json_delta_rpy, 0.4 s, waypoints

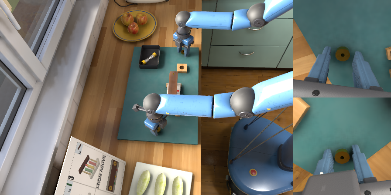R 614 -212 26, -1 0 -100, 88 -48 -1, 37. L 639 260 38, -1 0 -100, -38 -92 0, 40. Camera 457 695 1066, 23 -48 -85, -96 -26 -11

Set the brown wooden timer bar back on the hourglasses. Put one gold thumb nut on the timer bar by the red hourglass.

{"right": {"position": {"x": 0.0, "y": 0.0, "z": 0.1}}, "left": {"position": {"x": -0.7, "y": -0.6, "z": -9.7}, "rotation": {"roll": 0.0, "pitch": -0.3, "yaw": -0.1}}}
